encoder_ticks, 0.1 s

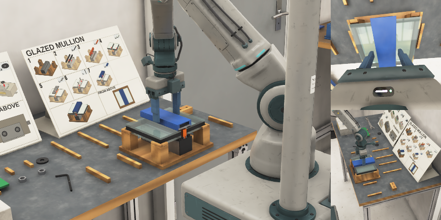R joints -34 38 -50 117 43 45 -44, 499 -43 962, 0 1 -100, 2 -100 -1, 69. Torso joints 580. Base. Camera -609 947 1558, 70 -62 -36, -67 -74 -3
1663,2482,1476,3381,2532,2562,1550,69,580,0,0,2048

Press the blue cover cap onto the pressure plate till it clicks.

1662,2481,1473,3380,2529,2565,1552,69,580,0,0,2048
